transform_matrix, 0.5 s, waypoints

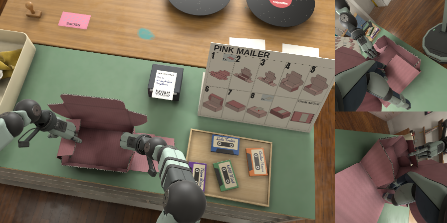R 548 -140 33, 37 -4 -93, 15 99 2, 0, tips 13 31 104, 18 42 105, 4 43 104, -11 45 102. L 539 78 95, 2 24 -97, 10 97 24, 61, tips 13 11 103, 13 -89 104, 5 -37 63, -8 -34 55. Base. Camera 224 -263 1100, 38 0 -92, 1 -100 1
right matrix: -0.915 0.154 0.372 0.548 0.152 0.988 -0.036 -0.140 -0.373 0.024 -0.927 0.033; gripper: 0.000; thumb: 0.013 0.031 0.104; index: 0.018 0.042 0.105; middle: 0.004 0.043 0.104; ring: -0.011 0.045 0.102
left matrix: -0.994 0.103 0.024 0.539 0.106 0.966 0.238 0.078 0.001 0.239 -0.971 0.095; gripper: 0.061; thumb: 0.013 0.011 0.103; index: 0.013 -0.089 0.104; middle: 0.005 -0.037 0.063; ring: -0.008 -0.034 0.055
base: 0.000 0.000 0.000

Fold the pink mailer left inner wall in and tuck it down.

right matrix: -0.915 0.155 0.372 0.548 0.152 0.988 -0.036 -0.141 -0.373 0.024 -0.927 0.030; thumb: 0.016 0.049 0.097; index: 0.017 0.031 0.100; middle: 0.004 0.037 0.101; ring: -0.010 0.042 0.101
left matrix: -0.994 0.105 0.014 0.541 0.106 0.985 0.133 0.085 0.000 0.134 -0.991 0.119; thumb: 0.013 0.010 0.104; index: 0.013 -0.088 0.104; middle: 0.006 -0.036 0.062
